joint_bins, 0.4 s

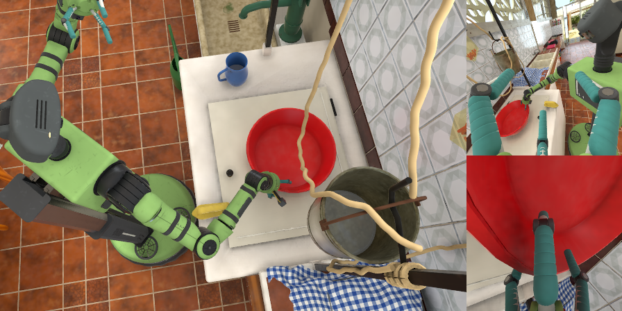R joints -5 51 4 94 -150 67 84, 450 -538 66, 39 -31 -86, 91 24 32, 84. L joints 80 27 -22 91 -35 85 -14, 345 61 680, -49 -87 -7, -86 47 22, 102. Torso joints 823. Camera 100 -553 1379, 25 18 -95, 59 -81 0

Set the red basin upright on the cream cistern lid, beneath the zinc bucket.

128 128 128 127 128 128 128 110 128 128 128 128 128 128 128 255 128
